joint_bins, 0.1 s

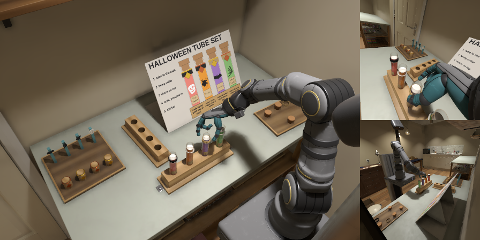R joints 37 12 21 122 54 53 -73, 417 41 158, -26 43 -87, 87 50 -2, 28, tips 13 11 104, 13 67 106, 5 36 62. Torso joints 593. Base. Camera -69 493 960, 55 -39 -74, -57 -82 0

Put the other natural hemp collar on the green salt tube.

132 123 124 129 128 127 131 90 128 128 128 128 128 128 128 128 128 128 128 128 128
